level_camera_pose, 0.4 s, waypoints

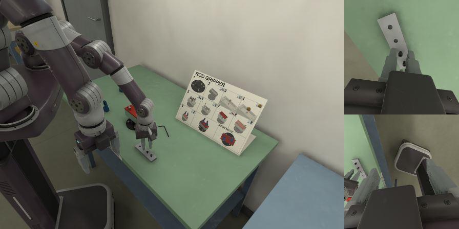R -200 517 432, 0 100 0, -69 0 -72, 94. L -96 748 708, 0 100 0, 97 0 24, 21. Base. Camera 1602, 2 62 79, 100 -3 0
R450629358500600500431500428094 L476687427500600500597500524021 B500500500

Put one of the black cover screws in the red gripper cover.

L476692427500600500597500525021
